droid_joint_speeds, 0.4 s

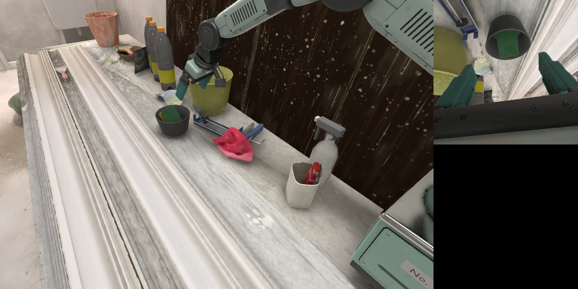R joints -14 55 0 67 -1 28 1, 706 151 926, 49 12 -87, -25 97 0, 94. Camera 58 496 1288, 64 -44 -63, -57 -82 0

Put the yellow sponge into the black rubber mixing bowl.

done
